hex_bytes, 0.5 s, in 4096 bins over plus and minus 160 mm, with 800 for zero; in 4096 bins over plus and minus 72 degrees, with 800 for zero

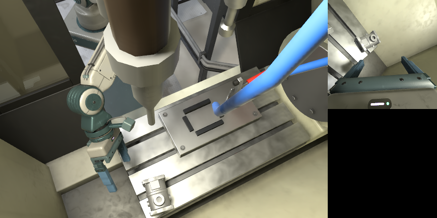R -122 739 153, 29 74 -60, -18 -58 -80, 110. Camera 943, 0 91 42, 100 0 0

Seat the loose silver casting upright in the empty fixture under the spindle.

A2C680B4D7068A2C99000
